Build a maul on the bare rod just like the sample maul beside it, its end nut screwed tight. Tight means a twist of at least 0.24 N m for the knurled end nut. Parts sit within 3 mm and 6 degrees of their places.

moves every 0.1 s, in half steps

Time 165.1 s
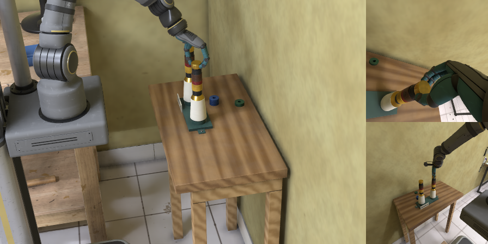C533 R502719673500600500584501446025t513520604i521558605m505559605e417630655

R500500498498628500500i498490498
R500500500500628500500t502516496
R500500500500628500500
R500500500502626502500
R500500500502626502500t502514497i499491498m500493498
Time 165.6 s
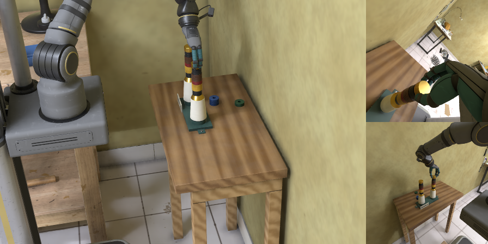C533 R501719674501600500498500400025t513520604i520558606m505559605e428645672

R500502498502626502500t502513497i499492498m500494498
R498502498502628502500t502512497
R498500498502618502500t502511497i498493498m501495498
R500500498502578502500i498494498m501496499
Rt501511498
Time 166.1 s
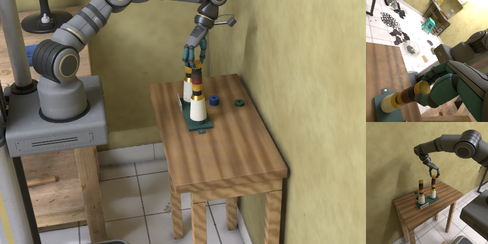C533 R500720675501600499425500434026t513520604i520558606m505559605e445659671

Rt502513497i499493498m500495499
R500500498502502502500t502516496i499491498m500493498
Rt502517496
hold
Rt501512497i498494498m500495498
R500500498502496500500t500503500i499498500m500499500
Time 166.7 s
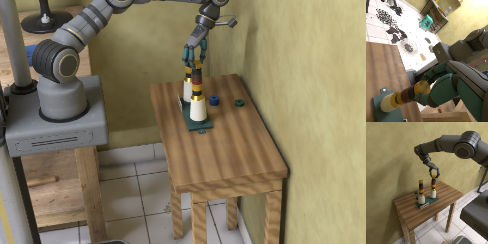C533 R500720675500600500424500435025t513520604i521557606m505559605e446660670

R500500498502490500500t500499500i500501500m500501500
R500500498500476500500t500498500i500501500m500501500
R500500498500458500500t500498500i500502500m500502500
R500498498500426500500t500498500i500503500m500503500
R500498498500398500500t500494500i500507500m500506500
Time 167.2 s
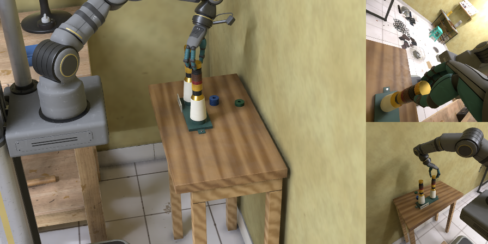C533 R501720674500600500443500418031t513517605i521560606m505561605e442657672

R500498500500380500500i500507500
R500498500500374500500t500496500
R500498498500372500500t500499500i499502500
R500498498500372498500
R500498498500372498500
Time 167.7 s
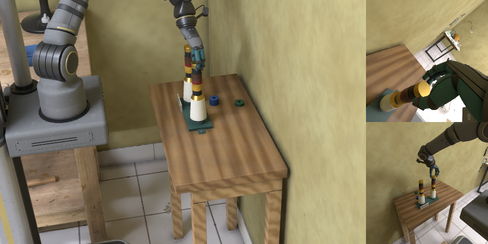C533 R501720673499600500537500407041t513512605i520567606m505566605e424640669

R500498500500372500500
R500500498500372500500
R500500498502376500500
R498500498502388500500
R498500500502400500500
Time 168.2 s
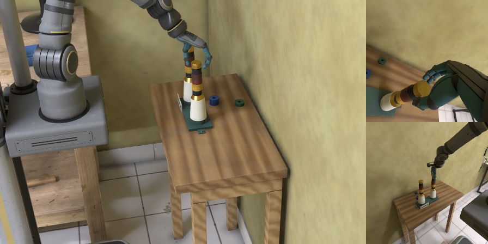C533 R502720674499600499598501479041t513512605i520567606m505566605e417628650

R500500500502412500500
R502498498502426500500
R504496496502440500500
R504496496502446500500
R502498498502448500500
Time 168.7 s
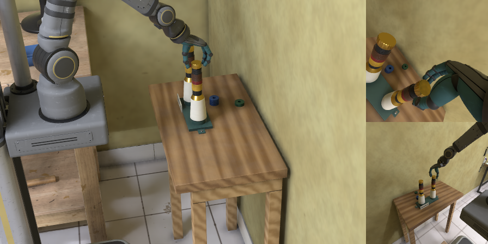C533 R502720674499600499593502537041t513512605i520567606m505566605e421626638

R502498498502442500500
R502498500502430500500
R502496502504420500500
R502496502504408500500
R502496502504392500500e566534460
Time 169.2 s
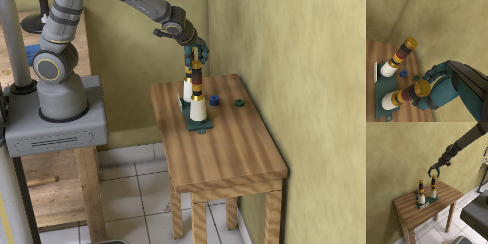C533 R502720674500600498565501576041t513512605i520567606m505566605e429628627

R502498500502380502500
R502500498502374502500
R500500496502374502500
R500500496502374502500
R500502498500372502500
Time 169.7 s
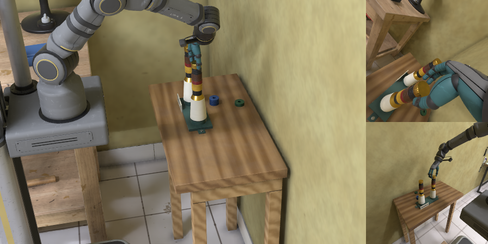C533 R502719676500600500466500594041t513512605i520567606m505566605e448641622

R500502498498372500500
R500502498498374500500
R500500498498374500500
R500502498498374502500
R500502498498374500500
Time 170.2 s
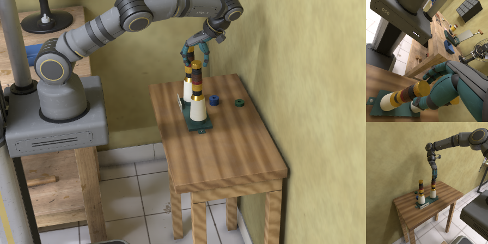C533 R501719675501600501402500521041t513512605i520567606m505566605e461657634

R500500500498398500500
R500498500496440500500
hold
R500500498
hold
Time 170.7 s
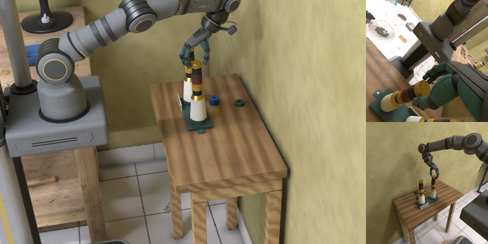C533 R501720675500600500403500475041t513512605i520567606m505566605e462661641

R500500498500500500500
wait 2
R500500498500502500500t500506500i500495500m500495500
R500500498500504500500
R500500498500506500500i500494500m500495500
R500500498500512500500t500505500i500494500m500495500
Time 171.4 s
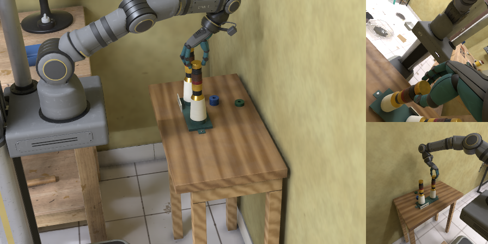C533 R501720675500600500403500478031t513518605i520561606m505561605e462661641

R500498500500522500500t500504500i500495500m500495500
R498498500500538500500t500506499i500496499m500497499
R498500498500570500500t501515496i499493498m500493497
R500500498500600500500t503523493i499490497m500490496
R500498498502620500500t503520494
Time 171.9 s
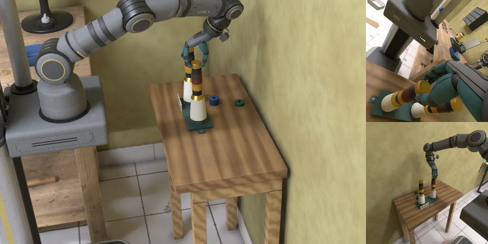C533 R501720675500600499404500527025t512521604i520558605m505559605e461658635

R500498498502626500500t503520494i499489498m500489497
R500498498500628500500i498490497
R500498500500628500500t503519495m500490497
R500498498500628500500t503517495i498491497m500491497
R500498498502628500500t502515496i498493498m500493497
